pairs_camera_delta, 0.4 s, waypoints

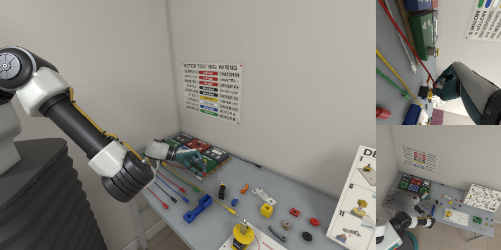R 62 200 775, 65 71 -28, 70 -43 56, 1, tips 15 35 125, 17 56 126, 7 44 65, -10 41 58, -22 41 52. Base. Camera 580, -7 -91 -41

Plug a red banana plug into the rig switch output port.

position x=-39 y=-95 z=-35 rotation rx=+4.2 ry=+4.3 rz=-14.1 grip=-1 thumb thumb_x=+1 thumb_y=+9 thumb_z=-3 index index_x=+1 index_y=-9 index_z=-3 ring ring_x=-1 ring_y=+1 ring_z=+0 little little_x=+1 little_y=+0 little_z=+0 | base forward=+0 left=+0 turn_left=+0.0
